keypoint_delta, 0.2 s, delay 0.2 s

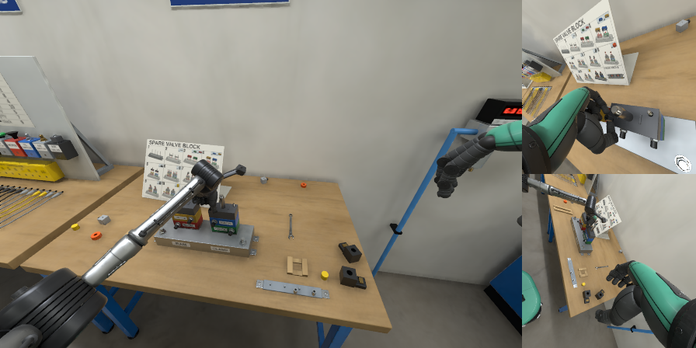R 301 157 190, 0 100 -1, -60 1 80, 62, tips 15 8 124, 21 85 125, 4 85 125, -13 85 122, -28 88 109. L -172 440 488, 2 100 -2, 53 -3 -85, 7, tips 18 -31 107, 18 -63 108, 6 -43 71, -10 -40 63, -22 -40 57. Base. Camera 602, 0 52 85, 100 -1 0

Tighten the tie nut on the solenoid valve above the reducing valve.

R500500500503500496497500504t500500500i500500500m500500500r500500500 L502499497506500521493499485t500495497i501507498m500500502r500500503l501500502 B500500500
